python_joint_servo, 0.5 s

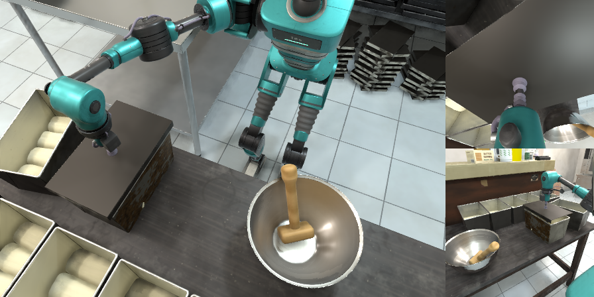R joints 124 31 -68 31 -109 105 103, 611 -298 964, 0 0 -100, -97 25 0, 0. Torso joints 356. Camera 850 111 1588, -48 -23 -85, -41 91 -2
arm.servo_j([2.157, 0.536, -1.193, 0.539, -1.901, 1.833, 1.793])
arm.gripper.move(0.000)
torso.move(0.356)

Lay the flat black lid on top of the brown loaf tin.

arm.servo_j([2.135, 0.547, -1.193, 0.558, -1.898, 1.815, 1.799])
